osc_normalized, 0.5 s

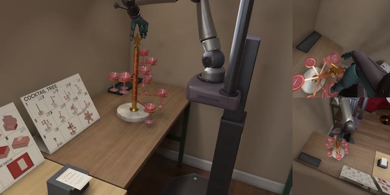R 502 6 493, 0 0 -100, -13 -99 0, 96, tips 15 -12 123, 24 106 124, 6 107 125, -10 40 66, -21 39 59. Base. Camera -151 1326 775, 37 -84 -41, -90 -42 6

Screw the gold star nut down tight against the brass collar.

[0.003, 0.001, -0.002, 0.008, -0.006, 0.535, -1.00, 0.000, 0.000, 0.000, 0.000, 0.000, 0.000, 0.000, 0.000, 0.000, 0.000, 0.000, 0.000, 0.000, 0.000, 0.000, 0.000, 0.000, 0.000]
